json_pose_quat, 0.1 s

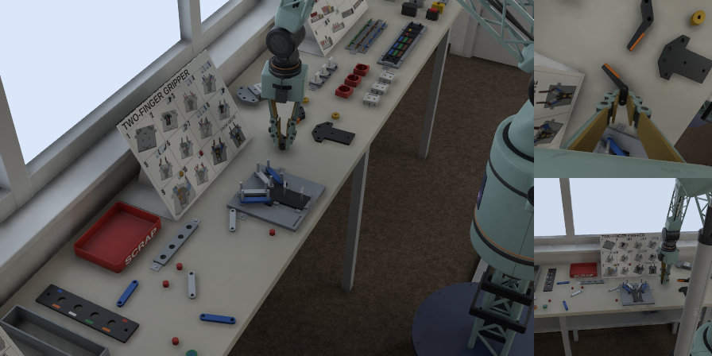R 716 50 838, 0 0 -100, -96 -28 0, 18. Base. Camera -1 1554 2105, 35 -68 -65, -89 -46 0
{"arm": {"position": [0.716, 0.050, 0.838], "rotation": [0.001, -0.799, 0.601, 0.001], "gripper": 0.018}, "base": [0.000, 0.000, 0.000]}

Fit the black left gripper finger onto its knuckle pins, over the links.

{"arm": {"position": [0.715, 0.071, 0.874], "rotation": [0.000, -0.808, 0.589, 0.001], "gripper": 0.000}}
